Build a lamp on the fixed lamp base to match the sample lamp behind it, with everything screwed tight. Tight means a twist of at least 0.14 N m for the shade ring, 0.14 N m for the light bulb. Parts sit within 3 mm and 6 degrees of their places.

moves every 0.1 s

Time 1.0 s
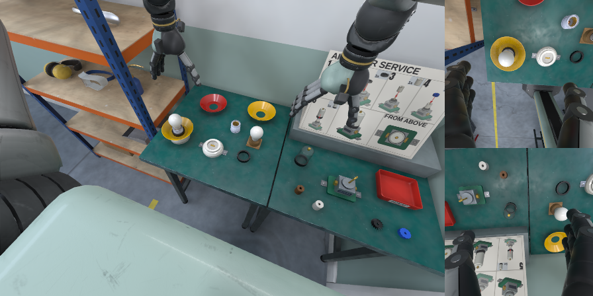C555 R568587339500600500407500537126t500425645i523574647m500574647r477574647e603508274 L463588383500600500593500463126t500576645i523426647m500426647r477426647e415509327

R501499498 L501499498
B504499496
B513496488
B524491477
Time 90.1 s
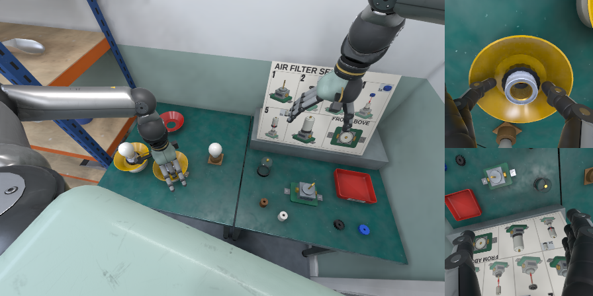C555 R568593339500600500407500537126t500425645i523574647m500574647r477574647e604511276 L449657337500600500446500584065t500543645i523398630m500460647r477397629e384558316

L501499499500447500500i500499499
L501499499500448500500
L501499500500447500500e504492505
L501499500500448500500
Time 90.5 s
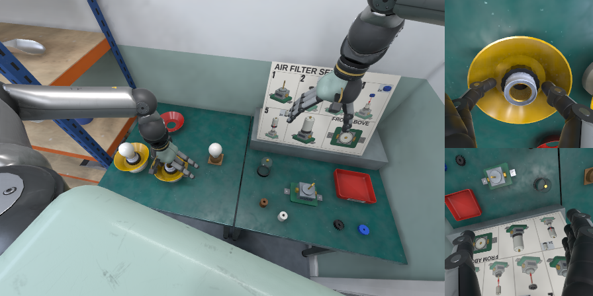C555 R568593339500600500407500537126t500425645i523574647m500574647r477574647e604512276 L449657338500600500402500519065t500543645i523397629m500460647r477397629e385558317

L501498500500448500500
L500499499500448500500
L500499500500447500500
L500499500500447500500e501500502
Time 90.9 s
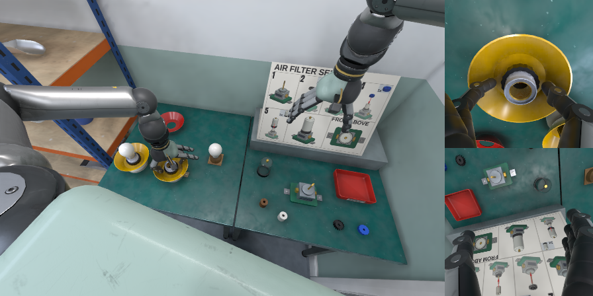C555 R568593339500600500407500537126t500425645i523574647m500574647r477574647e604512276 L449657338500600500418500443065t500543645i523397629m500460647r477397629e385558316

L500499499500448500500
L500499500501451500500
L500500499500456500500
L500501499500464500500
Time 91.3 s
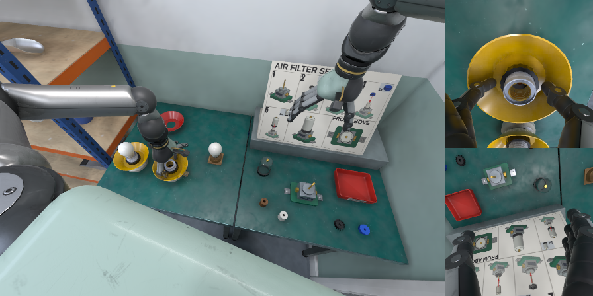C555 R568592339500600500407500537126t500425645i523574647m500574647r477574647e604511276 L449656338500600500476500403065t500543645i523397629m500460647r477397629e385558316

L500501499500474500500t500498500m500502500
L501501499500487500500m500503500
L501501499500496500500t500495500i500503503m500508499r500502501
Lt500498500i500499500m500502500r500500499
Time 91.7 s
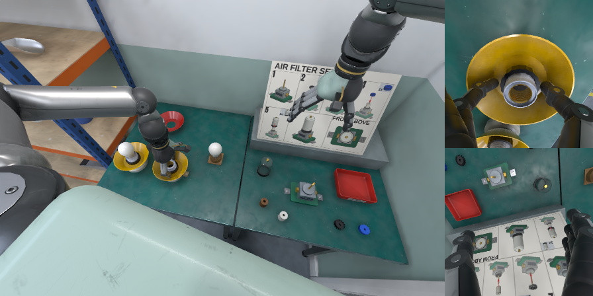C555 R568592339500600500407500537126t500425645i523574647m500574647r477574647e604511276 L449657338500600500494500400058t500540645i523398630m500464646r477399630e385558316

Lt500496500i500501501m500505500r500501500
Lt500499500i500499499m500501500r500498499
Lt500495500i500499499m500503500
Lt500498500i500499499m500503500
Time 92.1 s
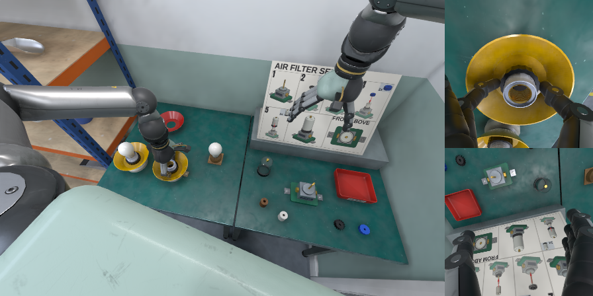C555 R568592339500600500407500537126t500425645i523574647m500574647r477574647e604511276 L449657338500600500493500400054t500538645i523399631m500466646r477397629e385558316

Lt500494499i500501501m500508499r500503503
Lt500491499i500504504m500513498r500507506
Li500507506r500508507
Lt500490498i500507506m500514497r500507506
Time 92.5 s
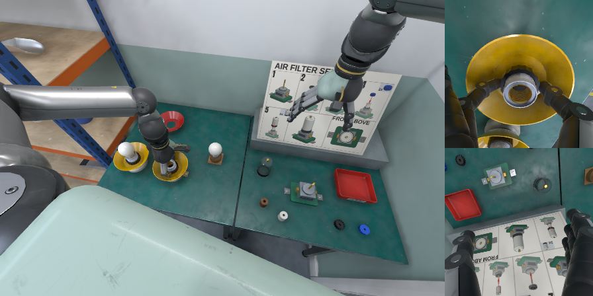C555 R568592339500600500407500537126t500425645i523574647m500574647r477574647e604511276 L449657338500600500493500400052t500537645i523404635m500468646r477404635e385558316

Li500506505r500506505
Li500505504r500506504
Lt500490499
Lr500503502
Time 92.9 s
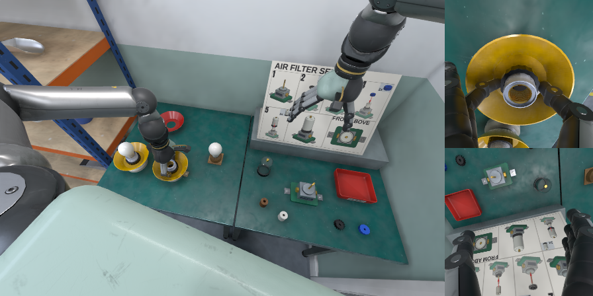C555 R568592339500600500407500537126t500425645i523574647m500574647r477574647e604511276 L449657338500600500493500400051t500537645i523411640m500468646r477411639e385559316

L500499499500501500500i500501501r500505503
L500498499500507500500
L500498499501516500500
L500499499501525500500e502497503
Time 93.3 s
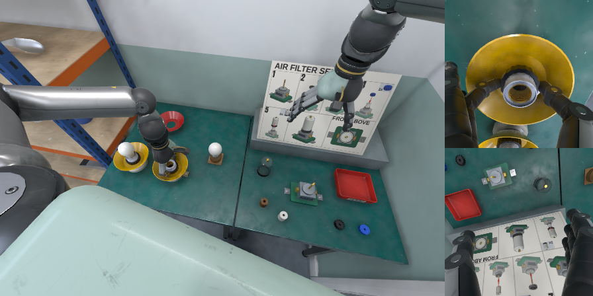C555 R568592339500600500407500537126t500425645i523574647m500574647r477574647e604511276 L449657338500600500476500403051t500537645i523411640m500468646r477415642e385558316

L501499499500532500500r500502501
L501498499500536501500
L500499499500539500500
L501499499500541500500r500502501
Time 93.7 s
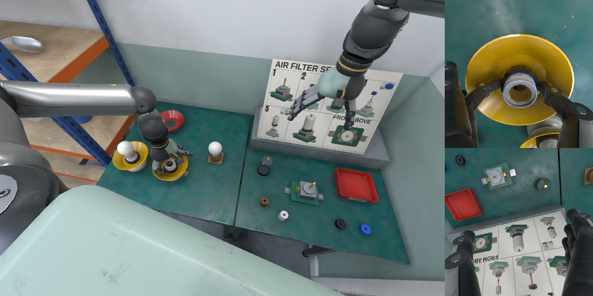C555 R568591339500600500407500537126t500425645i523574647m500574647r477574647e604510275 L449656338500600500427500431051t500537645i523411640m500468646r477416643e385556317

L501498498500541500500
L501498498500541500500
L501498499500541500500e502496502
L501498499501541500500r500502501
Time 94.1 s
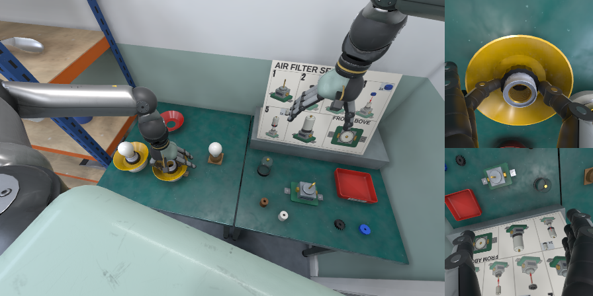C555 R568592339500600500407500537126t500425645i523574647m500574647r477574647e604511275 L449657338500600499401500487051t500537645i523411640m500468646r477418643e385558317

L501499498501541500500
L501498498500541500500
L501498498500540500500
L501498498500541500500
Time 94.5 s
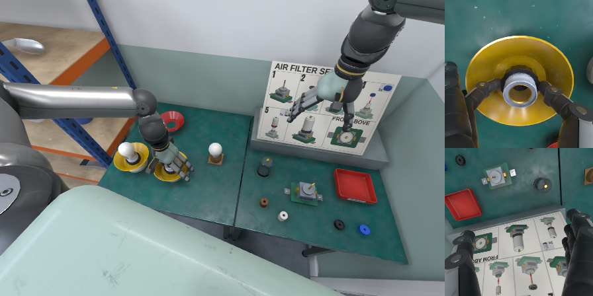C555 R568592339500600500407500537126t500425645i523574647m500574647r477574647e604511276 L449658337500600500412500547051t500537645i523411640m500468646r477419644e385557317

L501498498500541500500
L501499498500541500500e502497502
L501498498500541500500
L501498498500541500500
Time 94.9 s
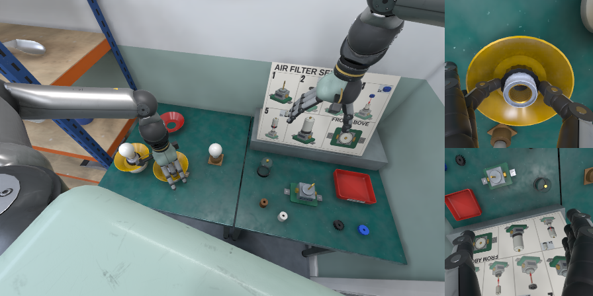C555 R568593339500600500407500537126t500425645i523574647m500574647r477574647e605512276 L449659337500600500456500590051t500537645i523411640m500468646r477419644e385557317

L501499498500541500500
L501498498500542500500
L501498498500541500500
L501499498500541500500
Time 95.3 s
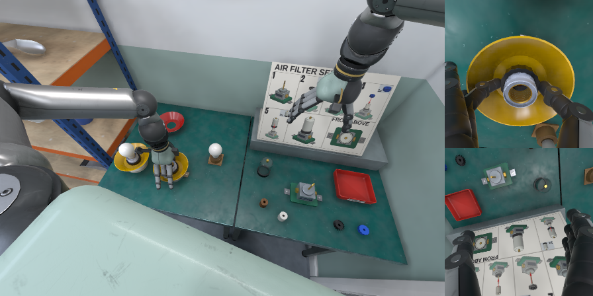C555 R568593339500600500407500537126t500425645i523574647m500574647r477574647e605512276 L449659337500600500517500599051t500537645i523411640m500468646r477419644e385557317

L501498498500541500500e501496502
L501498498500541500500
L501499498500540500500
L500499498500539500500
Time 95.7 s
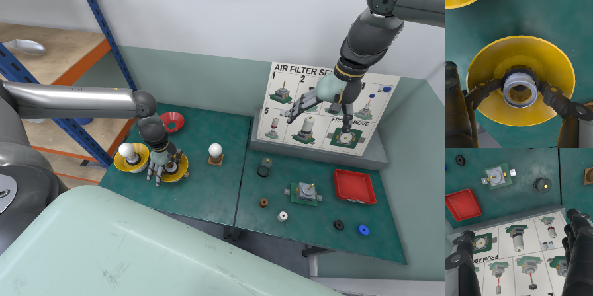C555 R568593339500600500407500537126t500425645i523574647m500574647r477574647e605512276 L448659337500600500571500570051t500537645i523411640m500468646r477419644e385556317

L500499498500535500500
L500498498500528500500
L500498498500520500500
L501498497500511500500
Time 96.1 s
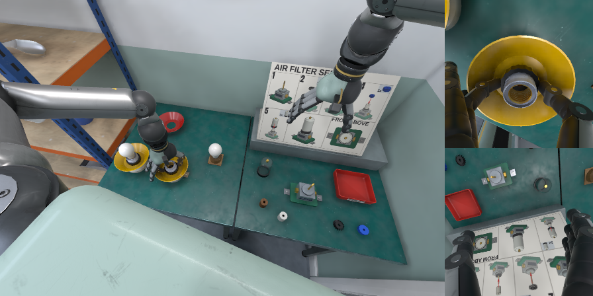C555 R568593339500600500407500537126t500425645i523574647m500574647r477574647e605512276 L448659338500600501592500539051t500537645i523411640m500468646r477419644e385556316

hold
hold
L501497497t500493499m500510498
L501496497t500497500m500503500
L501495497t500501500m500499500
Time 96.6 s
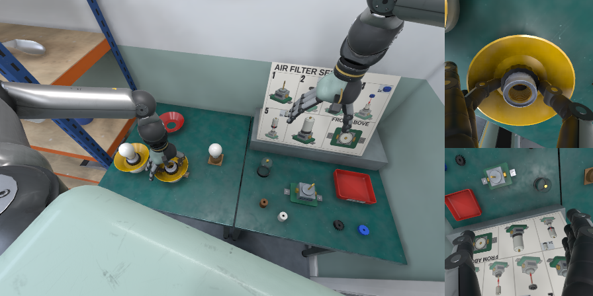C555 R568593339500600500407500537126t500425645i523574647m500574647r477574647e605512275 L448658337500600501593500538052t500537645i523411640m500467647r477419644e385556316

L501495498500498500500
L500496499500490500500t500501500
L500498499500480500500t500501500m500500499
L500499499500468500500t500503500m500498500
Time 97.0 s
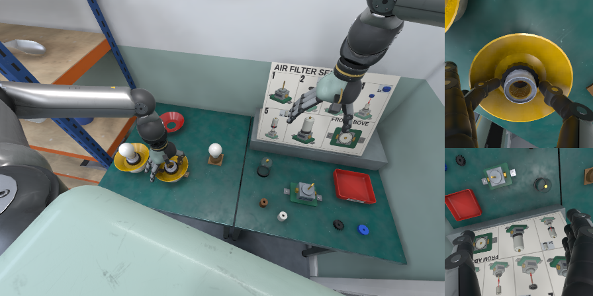C555 R568593339500600500407500537126t500425645i523574647m500574647r477574647e604512276 L448657337500600500586500552055t500539645i523411640m500466647r477419644e384556317

L500499499500459500500t500506500i500495497m500493500r500493496
L501499498500452500500i500493495r500487492
L501499498500449500500t500502500i500491493m500496500r500483489
L501499499500448500500e503500503
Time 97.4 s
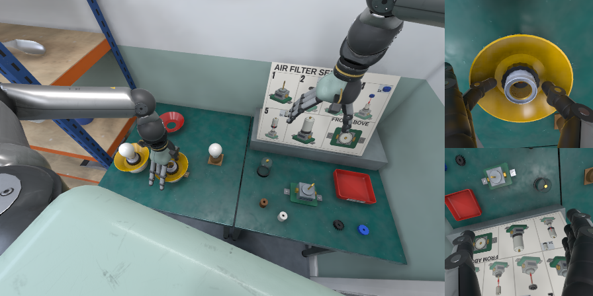C555 R568593339500600500407500537126t500425645i523574647m500574647r477574647e604512276 L448657337500600500532500595066t500543645i523406636m500460647r477407637e384557316

L501499499500448500500i500493494r500491493
L502499499500447500500i500493494r500495495
L502499498500448500500
L502499499500448500500t500499500r500497497
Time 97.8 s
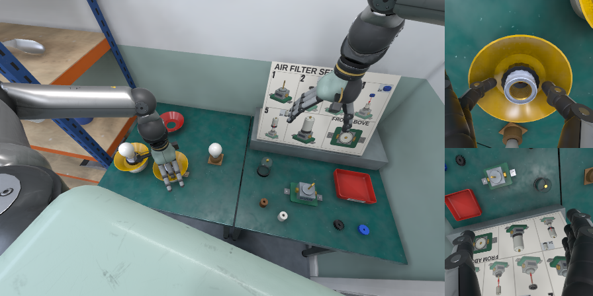C555 R568593339500600500407500537126t500425645i523574647m500574647r477574647e604511276 L449657337500600500455500589065t500543645i523399631m500460647r477401632e385557316

L501499499500447500500r500498498
L501499500500448500500e503499502
L501500500500448500500
L501500500500447500500
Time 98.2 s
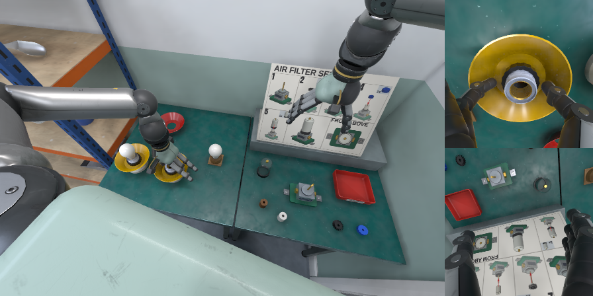C555 R568594339500600500407500537126t500425645i523574647m500574647r477574647e605512276 L449659338500600500404500529065t500543645i523398629m500460647r477402633e385559317

L500500499500447500500r500497498
L500498500500448500500
L500498499500448500500r500496496
L500499499500448500500r500497497e501499502
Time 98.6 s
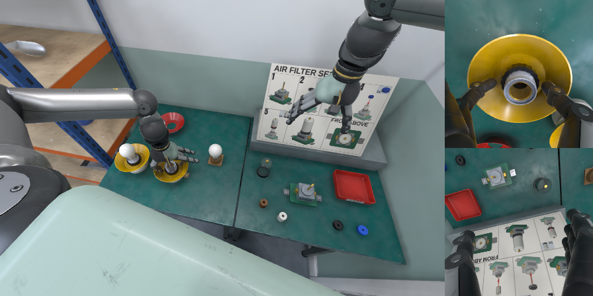C555 R568594339500600500407500537126t500425645i523574647m500574647r477574647e605512276 L449658338500600500412500452065t500543645i523398629m500460647r477400631e385560316

L499499499500447500500
L500499500501450500500
L500500499500455500500
L500501498500464500500
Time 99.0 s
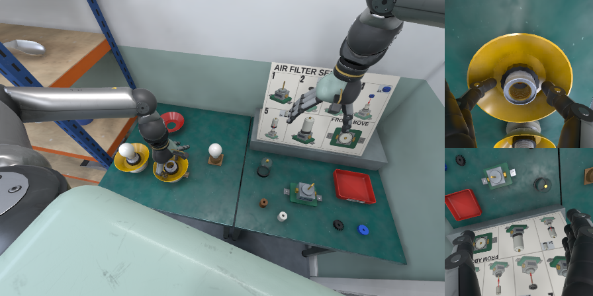C555 R568594339500600500407500537126t500425645i523574647m500574647r477574647e604512276 L449658338500600500469500405065t500542645i523398629m500460647r477398629e385560316

L500500498500475500500t500499500m500502500
L500501499500486500500
Lt500495499i500501501m500509499r500502502
L500501498t500489498i500504504m500516497r500506505
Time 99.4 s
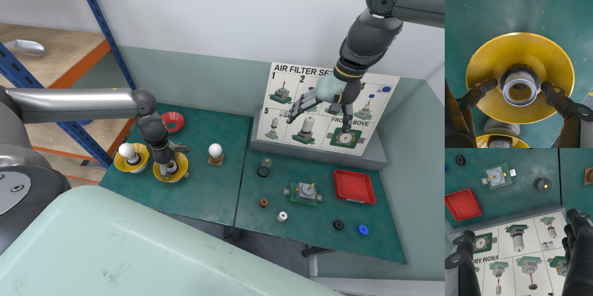C555 R568594339500600500407500537126t500425645i523574647m500574647r477574647e605512276 L448659338500600500493500400060t500541645i523398629m500463646r477398630e385560316

Lt500489498i500508507m500516497r500506505
Lt500487498m500518496r500506505
Li500507505m500518496r500506505
Lt500486498i500506504m500520496r500507505
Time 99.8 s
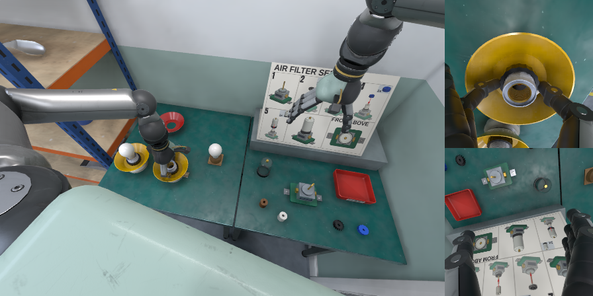C555 R568594339500600500407500537126t500425645i523574647m500574647r477574647e604512276 L448659338500600500493500400052t500536644i523406636m500467646r477405636e384560316

Li500505504m500521496r500507505
Lt500487498i500507504r500506504
Lr500506503
L500499499500501500500
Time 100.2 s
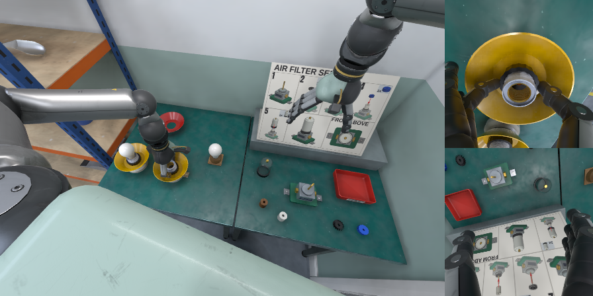C555 R568594339500600500407500537126t500425645i523574647m500574647r477574647e604512276 L448659338500600500493500400051t500536645i523414641m500467646r477413641e384560316

L501499499500506500500i500505502m500521495r500503502
L501499499500514500500i500505503r500505503
L501499499500522500500i500505502r500505502
L502499499500528500500i500504502r500501501
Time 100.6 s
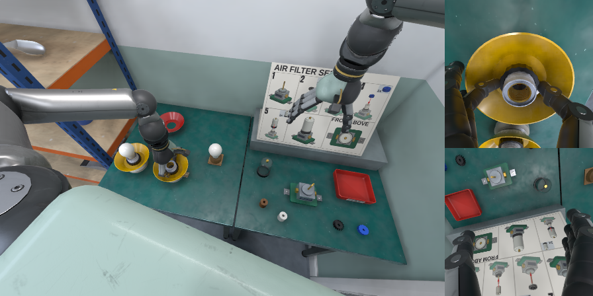C555 R568594339500600500407500537126t500425645i523574647m500574647r477574647e605512276 L448659338500600500473500404051t500536645i523419644m500467646r477419644e385560316

L502499499500532500500r500501500e503498504
L502499498500535500500
L502499498500536500500r500500499
L502500498500536500500r500502500
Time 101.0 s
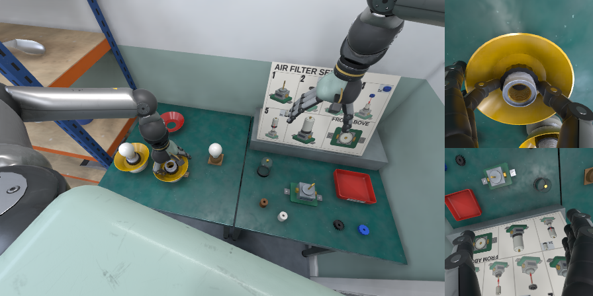C555 R568593339500600500407500537126t500425645i523574647m500574647r477574647e605512276 L449658338500600500429500430051t500536645i523422645m500467646r477420644e385559316

L502499498500536500500
L502499498500536500500
L502500498500536500500
L501500498500536500500e502497502
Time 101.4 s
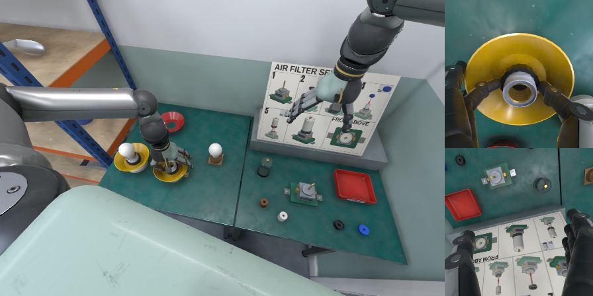C555 R568593339500600500407500537126t500425645i523574647m500574647r477574647e605512276 L449659338500600500403500477051t500536645i523422645m500468646r477422645e385559316

L501500497500536500500
L501500497500536500500
L501499497500534500500
L501500497500531500500
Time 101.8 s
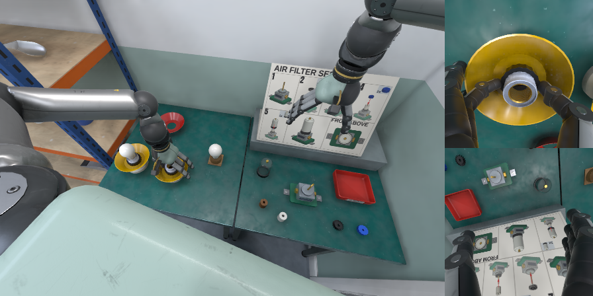C555 R568594339500600500407500537126t500425645i523574647m500574647r477574647e605512276 L449660338500600500405500530051t500537645i523422645m500468646r477422645e385559317

L501500497500525500500
L501499497500518500500
L501499498500510500500
hold
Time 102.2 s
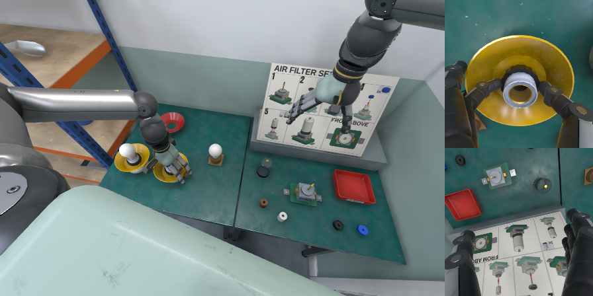C555 R568594339500600500407500537126t500425645i523574647m500574647r477574647e605512276 L449660337500600500417500555051t500537645i523422645m500468646r477422645e385559317

hold
L501500499500503500500
L501500499500506500500
L501499498500508500500
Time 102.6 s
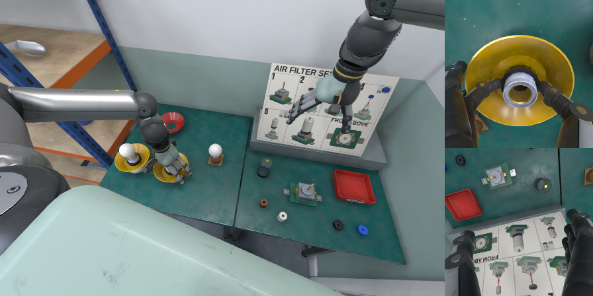C555 R568594339500600500407500537126t500425645i523574647m500574647r477574647e605512276 L449660337500600500419500558051t500537645i523422645m500469646r477422645e385560317

L501499498500511500500
L501499499500513500500
L501499499500512500500
L501499499500510500500
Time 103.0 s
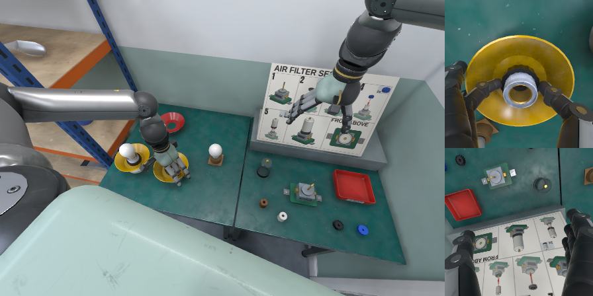C555 R568594339500600500407500537126t500425645i523574647m500574647r477574647e605512276 L449660337500600500429500570051t500537645i523422645m500469646r477422645e385560317

L501499499500508500500
hold
hold
L501498498t500489498m500514497
L501497498t500496499m500505499
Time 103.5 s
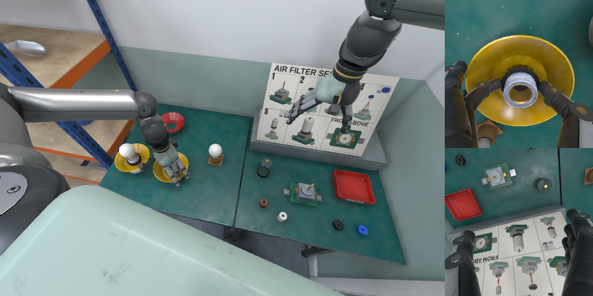C555 R568594339500600500407500537126t500425645i523574647m500574647r477574647e605512276 L449660337500600500433500574052t500538645i523422645m500468646r477422645e385559317

L501495498501501500500t500501500m500499500
L501494499
L501495499500501500500m500499500
Lt500501500
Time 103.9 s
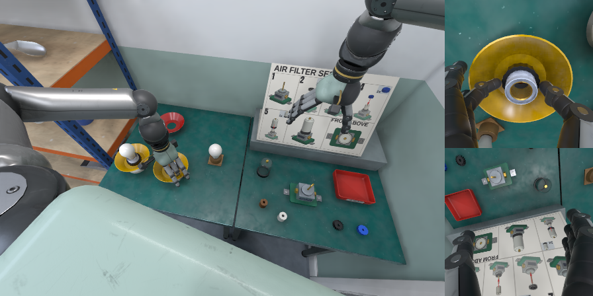C555 R568594339500600500407500537126t500425645i523574647m500574647r477574647e605512276 L449658337500600500433500574055t500539645i523422645m500467646r477422645e385559316

Lt500503500i500498499m500497500r500498499
Lt500505500i500491495m500493500r500491496
Li500486492r500487493
Lt500502500i500486492r500483490
L500496499t500499500i500487491r500485490
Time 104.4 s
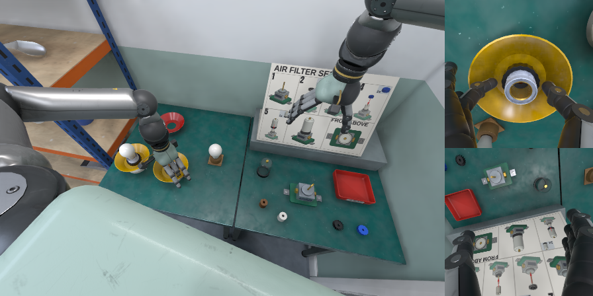C555 R568594339500600500407500537126t500425645i523574647m500574647r477574647e605512276 L449658337500600500433500575065t500543645i523410638m500461646r477409638e385559316

L500492499500499500500t500499500i500489492m500498500r500490492
L501487499500497500500i500492493r500494495
L501484499500495500500t500501500
L501481499500494500500
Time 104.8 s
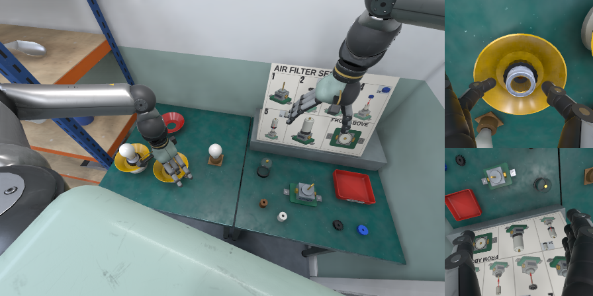C555 R568594339500600500407500537126t500425645i523574647m500574647r477574647e605512276 L449654337500600500430500572066t500543645i523400632m500459646r477398630e384557316

L502480499500493500500m500499500
L503481499500493500500i500498498e501492503
L503482500500493500500t500501500m500498500
L506483502500491501500i500495496
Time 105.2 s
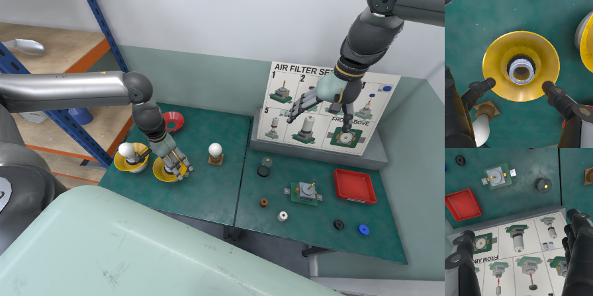C555 R568593339500600500407500537126t500425645i523574647m500574647r477574647e604511276 L450644338500600500423500564067t500543645i523403634m500458646r477398629e384553316

L511485504500489501500t500501500
L517487507500487500500t500502500i500494494
L522487508500485500500i500497497
L525490509500484500500i500497497m500499500
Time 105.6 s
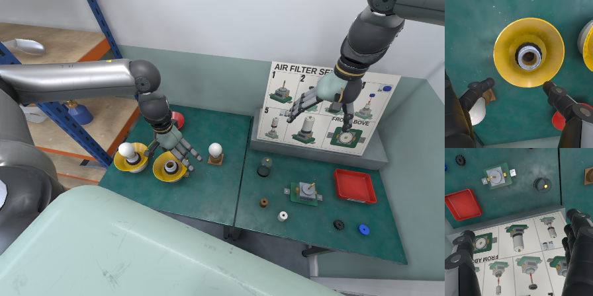C555 R568593339500600500407500537126t500425645i523574647m500574647r477574647e604511276 L457638341500600500412500547070t500545645i523400631m500457646r477398629e389552321

L525494509500484500500
L525497509500484500500
L526499509500484500500
L529500509500483500500
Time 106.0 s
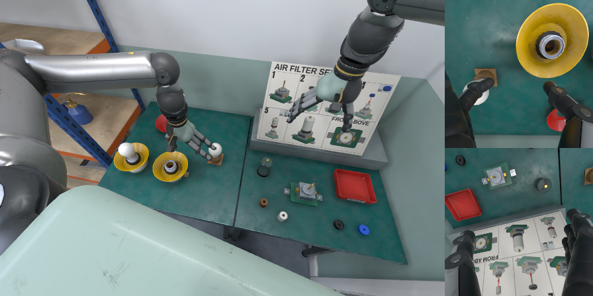C555 R568593339500600500407500537126t500425645i523574647m500574647r477574647e604511276 L468637345500600500403500524071t500545645i523399631m500457646r477398629e399552329

L532499510501483500500
L533499510501482500500
L532500509500483500500
L529500508500484500500
